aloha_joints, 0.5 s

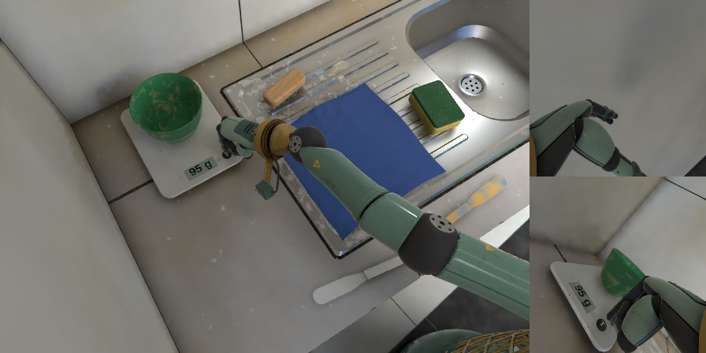R joints 104 49 -68 43 -79 27 135, 316 -713 846, 20 -27 -94, 32 -89 33, 0, tips 18 37 67, 15 38 104, 5 36 62. L joints 137 -11 81 41 104 91 -129, 438 -48 1078, 0 0 -100, -100 0 0, 81, tips 13 10 103, 18 -89 104, 3 -89 105. Torso joints 560. Camera 436 -352 1519, -20 -37 -91, -86 52 -2
[2.397, -0.190, 1.422, 0.711, 1.824, 1.585, -2.249, 1.00, 0.013, 0.010, 0.103, 0.018, -0.089, 0.104, 0.003, -0.089, 0.105, 1.822, 0.858, -1.189, 0.754, -1.378, 0.478, 2.356, 0.00, 0.018, 0.037, 0.067, 0.015, 0.038, 0.104, 0.005, 0.036, 0.062, 0.560]

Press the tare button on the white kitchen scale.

[2.397, -0.192, 1.422, 0.709, 1.824, 1.585, -2.249, 1.00, 0.013, 0.010, 0.103, 0.018, -0.089, 0.104, 0.003, -0.089, 0.105, 1.852, 0.846, -1.224, 0.765, -1.398, 0.494, 2.379, 0.00, 0.018, 0.037, 0.067, 0.015, 0.039, 0.105, 0.005, 0.036, 0.062, 0.561]
